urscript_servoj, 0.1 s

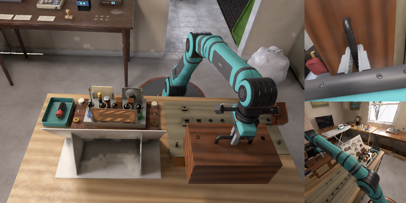R joints 0 23 51 0 106 -85, 856 4 251, -1 0 -100, -100 8 1, 12. Camera 1329 -367 954, -68 11 -72, 11 99 5
servoj([-0.0060, 0.4027, 0.8939, -0.0013, 1.8447, -1.4839])
rq_move(226)

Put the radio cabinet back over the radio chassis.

servoj([-0.0155, 0.2969, 0.9857, -0.0004, 1.8540, -1.4660])
rq_move(255)
